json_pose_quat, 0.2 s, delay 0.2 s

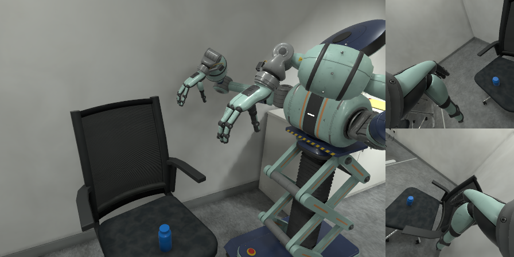R 504 -324 1032, 0 0 -100, 100 0 0, 96, tips 15 -12 123, 21 106 124, 4 106 125, -13 107 122. L 579 160 1099, 0 0 -100, -100 0 0, 96, tips 15 12 123, 21 -106 124, 4 -106 125, -13 -107 122. Camera 947 677 1388, -37 -84 -41, -91 40 0
{"right": {"position": [0.504, -0.324, 1.032], "rotation": [0.001, 0.708, 0.707, -0.002], "gripper": 0.096, "thumb": [0.015, -0.012, 0.123], "index": [0.021, 0.106, 0.124], "middle": [0.004, 0.106, 0.125], "ring": [-0.013, 0.107, 0.122]}, "left": {"position": [0.579, 0.160, 1.099], "rotation": [0.001, -0.707, 0.707, 0.001], "gripper": 0.096, "thumb": [0.015, 0.012, 0.123], "index": [0.021, -0.106, 0.124], "middle": [0.004, -0.106, 0.125], "ring": [-0.013, -0.107, 0.122]}}

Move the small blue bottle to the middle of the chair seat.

{"right": {"position": [0.505, -0.324, 0.997], "rotation": [0.001, 0.707, 0.707, -0.002]}, "left": {"position": [0.578, 0.161, 1.063]}}
